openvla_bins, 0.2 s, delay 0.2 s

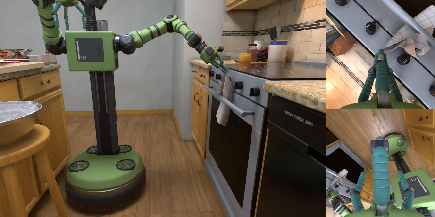R -379 -326 850, 0 96 28, -100 2 -5, 102. L 314 -191 1051, 64 74 -22, -54 63 55, 3. Camera 1027, 0 -96 -28

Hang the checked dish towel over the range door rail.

128 128 128 128 128 128 255 104 148 132 127 116 121 1
